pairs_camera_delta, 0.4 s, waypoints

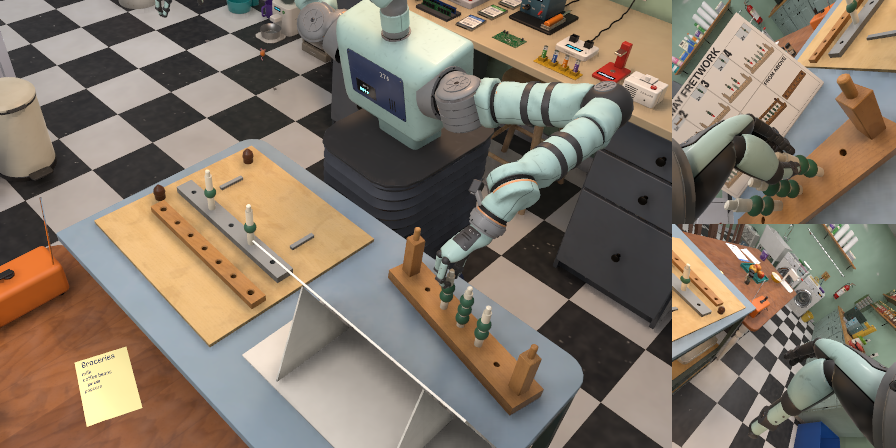R -357 -505 1537, -3 73 69, -75 44 -50, 81, tips 13 -10 103, 18 89 104, 3 90 105. L 205 95 1196, -3 73 68, 83 -36 42, 10, tips 13 -27 105, 18 -49 105, 3 -50 105. Base. Camera 993, 4 -73 -69

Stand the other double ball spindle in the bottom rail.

R: position x=+0 y=+0 z=+0 | L: position x=+0 y=+0 z=+0 grip=+4 thumb thumb_x=+0 thumb_y=+3 thumb_z=+0 index index_x=+0 index_y=-1 index_z=+0 middle middle_x=+0 middle_y=-2 middle_z=+0 | base forward=+0 left=+0 turn_left=+0.0
